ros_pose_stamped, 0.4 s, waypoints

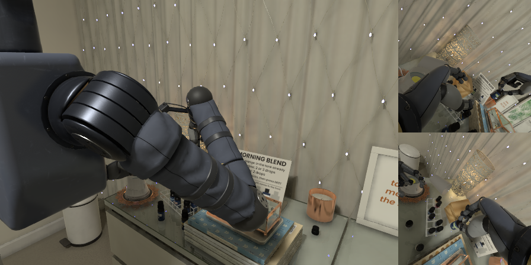R 490 -67 246, 3 0 -100, 81 59 2, 5, tips 16 37 124, 25 54 125, 6 58 126, -10 43 55, -22 42 50. L 417 99 176, 44 -90 -5, -90 -44 -1, 50, tips 15 -15 125, 24 -79 126, 6 -79 126, -10 -40 66, -21 -39 60. Base. Camera -145 -527 545, 78 55 -28, 57 -82 -1
right_pose: {position: {x: 0.4896, y: -0.0667, z: 0.2461}, orientation: {x: 0.454, y: 0.891, z: 0.006, w: 0.013}}
right_gripper: {position: 0.0048}
right_thumb: {thumb_x: 0.0157, thumb_y: 0.0367, thumb_z: 0.1236}
right_index: {index_x: 0.0246, index_y: 0.0544, index_z: 0.1251}
right_middle: {middle_x: 0.0064, middle_y: 0.0585, middle_z: 0.1255}
right_ring: {ring_x: -0.0104, ring_y: 0.0429, ring_z: 0.0554}
right_little: {little_x: -0.0219, little_y: 0.0415, little_z: 0.0505}
left_pose: {position: {x: 0.4167, y: 0.0993, z: 0.1762}, orientation: {x: 0.613, y: -0.386, z: 0.586, w: 0.364}}
left_gripper: {position: 0.0498}
left_thumb: {thumb_x: 0.0150, thumb_y: -0.0146, thumb_z: 0.1247}
left_index: {index_x: 0.0236, index_y: -0.0794, index_z: 0.1255}
left_middle: {middle_x: 0.0061, middle_y: -0.0794, middle_z: 0.1255}
left_ring: {ring_x: -0.0096, ring_y: -0.0401, ring_z: 0.0661}
left_little: {little_x: -0.0212, little_y: -0.0389, little_z: 0.0597}
base: {forward: 0.0000, left: 0.0000, turn_left: 0.000}

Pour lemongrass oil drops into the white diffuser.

right_pose: {position: {x: 0.4538, y: 0.0171, z: 0.2235}, orientation: {x: 0.455, y: 0.891, z: 0.001, w: -0.002}}
right_gripper: {position: 0.0000}
right_thumb: {thumb_x: 0.0174, thumb_y: 0.0494, thumb_z: 0.1190}
right_index: {index_x: 0.0227, index_y: 0.0482, index_z: 0.1226}
right_middle: {middle_x: 0.0055, middle_y: 0.0509, middle_z: 0.1224}
right_ring: {ring_x: -0.0098, ring_y: 0.0424, ring_z: 0.0559}
right_little: {little_x: -0.0214, little_y: 0.0415, little_z: 0.0504}
left_pose: {position: {x: 0.4166, y: 0.0993, z: 0.1762}, orientation: {x: 0.612, y: -0.386, z: 0.586, w: 0.364}}
left_gripper: {position: 0.0490}
left_thumb: {thumb_x: 0.0151, thumb_y: -0.0147, thumb_z: 0.1247}
left_index: {index_x: 0.0236, index_y: -0.0786, index_z: 0.1259}
left_middle: {middle_x: 0.0060, middle_y: -0.0789, middle_z: 0.1255}
left_ring: {ring_x: -0.0097, ring_y: -0.0401, ring_z: 0.0654}
left_little: {little_x: -0.0210, little_y: -0.0389, little_z: 0.0598}
base: {forward: 0.0000, left: 0.0000, turn_left: 0.001}
